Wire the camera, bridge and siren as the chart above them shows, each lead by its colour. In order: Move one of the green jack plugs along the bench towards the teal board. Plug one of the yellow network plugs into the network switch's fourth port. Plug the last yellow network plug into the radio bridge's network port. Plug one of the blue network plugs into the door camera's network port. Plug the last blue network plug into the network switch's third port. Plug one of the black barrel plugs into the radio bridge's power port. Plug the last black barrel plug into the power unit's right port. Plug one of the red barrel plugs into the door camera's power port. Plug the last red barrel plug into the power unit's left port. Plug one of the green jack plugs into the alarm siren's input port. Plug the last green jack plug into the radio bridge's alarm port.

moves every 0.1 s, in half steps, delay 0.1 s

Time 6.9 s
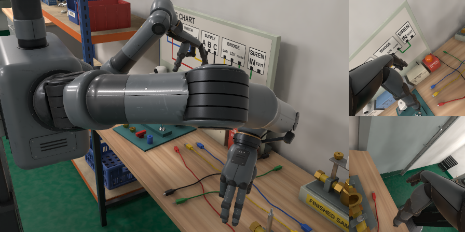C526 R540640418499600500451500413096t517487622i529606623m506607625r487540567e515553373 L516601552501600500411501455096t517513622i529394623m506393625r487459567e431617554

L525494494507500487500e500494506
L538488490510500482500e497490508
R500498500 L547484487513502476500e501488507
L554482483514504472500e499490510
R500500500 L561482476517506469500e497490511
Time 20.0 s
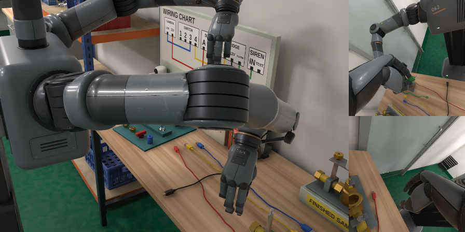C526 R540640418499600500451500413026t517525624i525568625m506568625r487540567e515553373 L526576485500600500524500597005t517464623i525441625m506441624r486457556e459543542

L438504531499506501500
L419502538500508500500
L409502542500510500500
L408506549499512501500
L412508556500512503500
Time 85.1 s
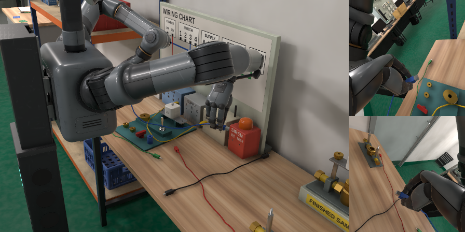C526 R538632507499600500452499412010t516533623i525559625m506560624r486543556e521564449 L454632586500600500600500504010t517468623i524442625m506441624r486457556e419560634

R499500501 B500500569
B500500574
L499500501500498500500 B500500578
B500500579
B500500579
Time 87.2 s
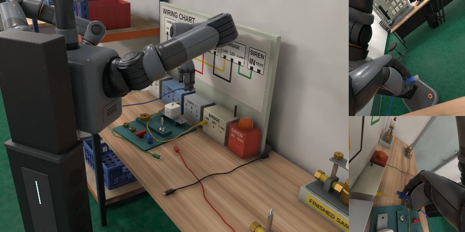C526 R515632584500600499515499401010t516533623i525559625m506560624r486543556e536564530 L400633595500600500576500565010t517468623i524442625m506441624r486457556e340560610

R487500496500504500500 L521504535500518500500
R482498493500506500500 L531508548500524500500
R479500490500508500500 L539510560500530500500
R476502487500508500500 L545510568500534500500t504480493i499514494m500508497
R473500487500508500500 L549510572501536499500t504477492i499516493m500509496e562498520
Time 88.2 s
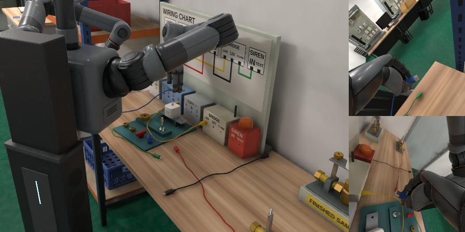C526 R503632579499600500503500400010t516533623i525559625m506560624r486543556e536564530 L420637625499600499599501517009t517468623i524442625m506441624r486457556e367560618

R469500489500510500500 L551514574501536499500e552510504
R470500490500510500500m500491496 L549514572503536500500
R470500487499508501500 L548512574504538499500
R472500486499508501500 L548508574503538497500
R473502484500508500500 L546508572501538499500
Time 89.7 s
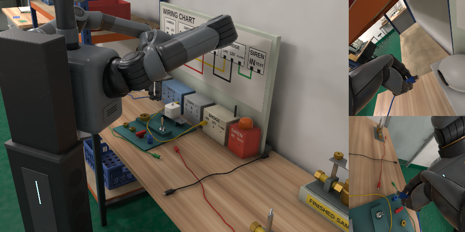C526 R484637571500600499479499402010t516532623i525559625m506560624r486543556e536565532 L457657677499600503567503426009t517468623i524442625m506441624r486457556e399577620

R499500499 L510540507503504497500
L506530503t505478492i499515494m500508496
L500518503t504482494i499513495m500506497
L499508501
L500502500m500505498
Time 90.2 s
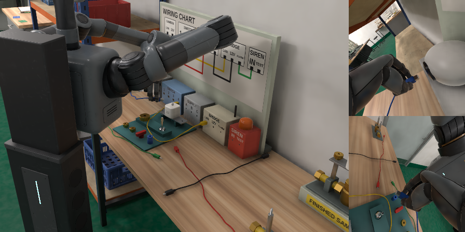C526 R483638570500600499478499403010t516532623i525559625m506560624r486543556e536566532 L459666679501600505563503422010t517468623i524442625m506442624r486457556e402583620

hold
hold
L504502499500502500500
L508508497501504499500
L514512497503506497500
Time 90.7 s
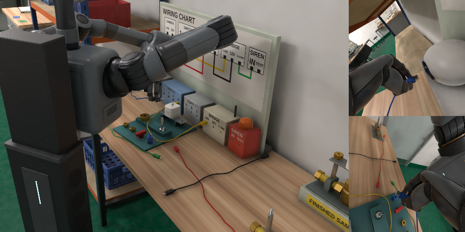C526 R483638570500600499478499403010t516532623i525559625m506560624r486543556e536566532 L459666679501600505563503422010t517468623i524442625m506441624r486457556e402583620

L517514500504506496500
L518510501504504496500
L514506503503504497500
L511502506
L510500507
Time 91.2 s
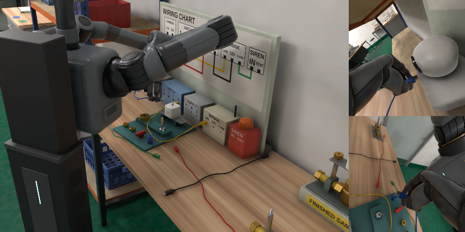C526 R483638570500600499478499403010t516532623i525559625m506560624r486543556e536566532 L464669679504600508559504419010t517468623i524442625m506441624r486457556e404585619

L510500504
L510500504
L508500506
L508500506t503481494m500507497
L507500504t504479493i499515494m500508496
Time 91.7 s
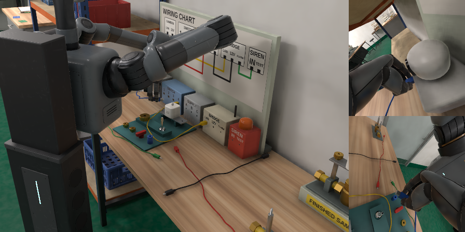C526 R483638570500600500478499403010t517532623i525559625m506560624r486543556e536566532 L466669681504600508559504419010t516468623i524442625m506441624r486457556e406588618

Lt505476491i499516493m500510495
Lt506475491m500511495
Lt507475491
hold
hold
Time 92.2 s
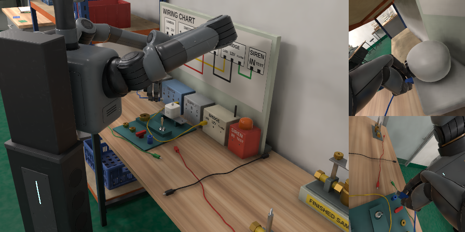C526 R483638570500600499478499403010t517532623i525559625m506559624r486543556e536566533 L466669681504600508559504419009t515468623i524443625m506441624r486457556e407588618

hold
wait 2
L500500494
L493500490
L494500491
L497498494t505481494i499513495m500505498
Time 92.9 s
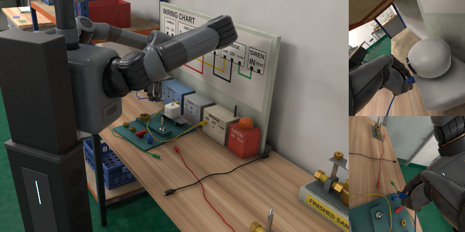C526 R484638570500600499477499403010t517532623i525559625m506559624r486543556e536566532 L465670680504600508559504419009t517468623i524443625m506442624r486457556e405587618

L500498500t504482494
L506498506
L510500507i499513495
R500500500 L508500506
Lt504479493i499514495m500507497
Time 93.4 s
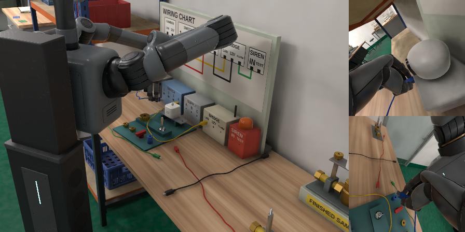C526 R483638570500600499478499403010t517532623i525559625m506559624r486543556e536566532 L466669681504600508559504419010t517468623i524442625m506441624r486457556e406587618

L507500501t505477492i499515494m500509496
L508500500t506475490i499516493m500510495
L507500501
hold
hold
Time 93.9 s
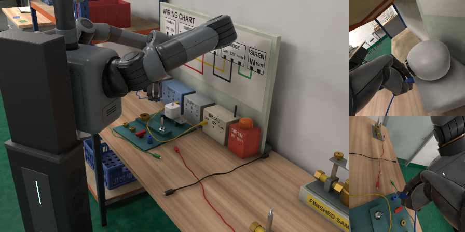C526 R483638570500600500478500403010t517532623i525559625m506559624r486543556e536566533 L466669681504600508559504419009t516468623i524442625m506441624r486457556e406588618

L506500500
L501500499
L494500494
Rt502517495 L489498491
L483492489t504480493i499515494m500507497
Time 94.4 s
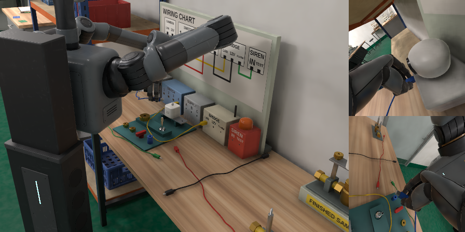C526 R483638570500600499478499403010t517532623i525559625m506559624r486543556e536566532 L465669680504600508559504419009t518468623i524442625m506442624r486457556e405587618

L479484487t503483495i499514495m500505498
L477484489
L484488493t502482494
L493492496i499513495
hold
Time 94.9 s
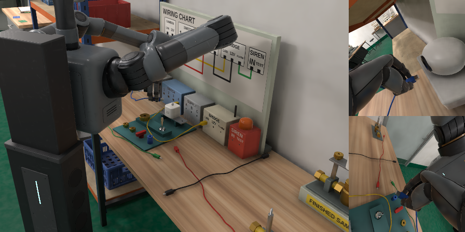C526 R483638570500600499478499403011t516532624i525558625m506559624r486543556e536566532 L461666677505600508559504419010t518468624i524442625m506442624r486457556e400581620

hold
hold
L506504503499498501500
L513510504
L517514509
R501500499 L517514511500498500500
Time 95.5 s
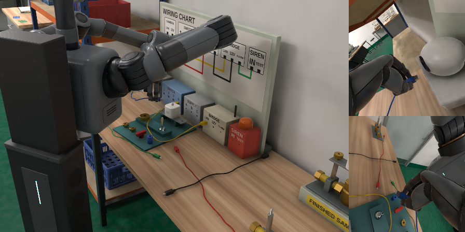C526 R483638570500600499478499403011t516532624i525558625m506559624r486543556e536566532 L462667678504600507560503420010t518468623i524442625m506442624r486457556e401582620

L514508509
L513502507
L511498509
L513500507
L510502507
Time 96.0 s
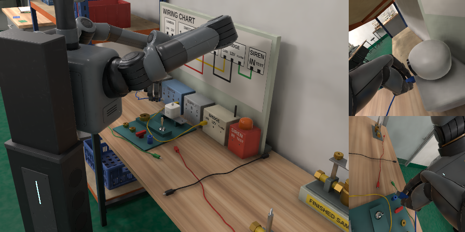C526 R483638570500600499478499403011t516532624i525558625m506559624r486543556e536566532 L466669680503600507560503420010t518468623i524442625m506442624r486457556e406587618

L510504504t504480493i499514494m500507497
Lt505478492i499516494m500509496
L510502501t506475491m500511496
hold
L511500500i499517493m500511495
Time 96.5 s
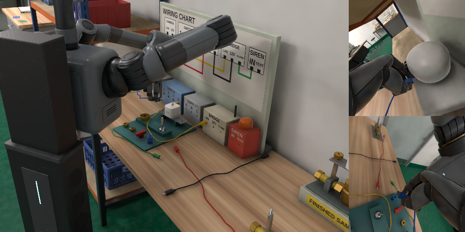C526 R483638570500600500478500402010t516532624i525558625m506559624r486543556e536566533 L466669681503600507561504421009t515467623i524442625m506440624r486457556e408589617

Lt507477491m500512494
hold
L508502497
L504500496
Rt502519494 L500500494
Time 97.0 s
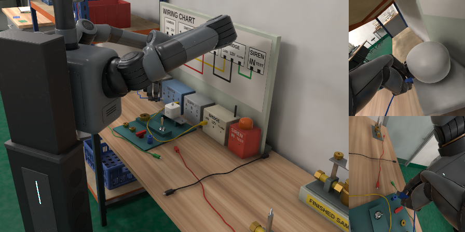C526 R483638570500600500478500403010t516532624i525558625m506559624r486543556e536566532 L466669681503600507561504421009t515467623i524442625m506440624r486457556e408589617

L492498491
L484494490
L477488491t504480493i499515494m500507497
R496498501 L479486490t504483495i499514495m500505498
L486486491
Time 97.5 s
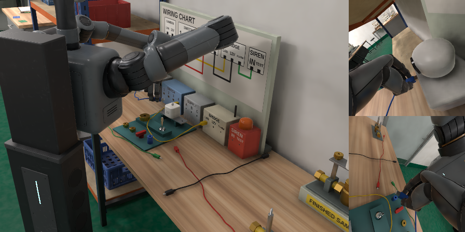C526 R484638570500600499477499403010t516532624i525558625m506559624r486543556e536566532 L464668679504600507560504420009t518468623i524442625m506442624r486457556e403584619

L493492496
Lt503482494
hold
R501500499 L501498499
hold
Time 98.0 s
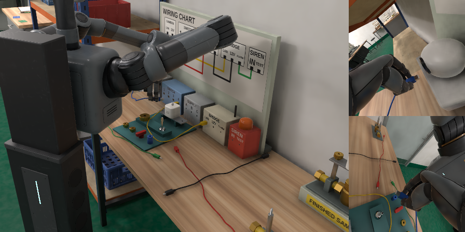C526 R483638570500600499478499403010t516532624i525558625m506559624r486543556e536566533 L461666678504600507560504420010t518468624i524442625m506442624r486457556e401582620

hold
L507504501
L511508503
L513512507501500499500t502482494
L513512507
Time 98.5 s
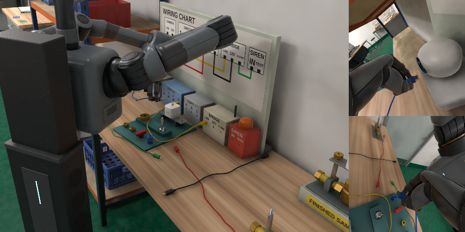C526 R483638570500600499478499403010t516532624i525558625m506559624r486543556e536566532 L463667678504600507560503420010t518468624i524442625m506442624r486457556e402583619

L511508506503500500500
L511504506
L511500506
L513498504
L508498506
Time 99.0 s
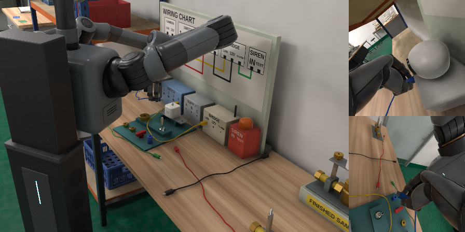C526 R483638570500600499478499403010t516532624i525558625m506559624r486543556e536566532 L466669680504600508560505420010t517468624i524442625m506441624r486457556e406587618

L510500504t503480493i499515494m500507497
Lt504478492i499516493m500509496
Lt506475491i499517493m500510496
hold
L510498499
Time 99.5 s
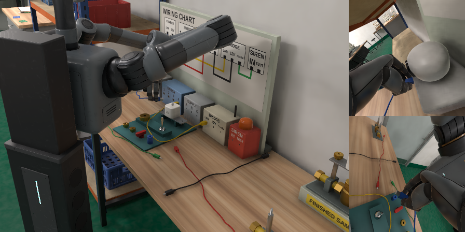C526 R483638570500600499478499402010t516532624i525558625m506559624r486543556e536566533 L466669681503600509561505421009t515468623i524443625m506440624r486457556e407588617

hold
L507500499
R504502499 L503500497
R503502500 L494500494
L489498489
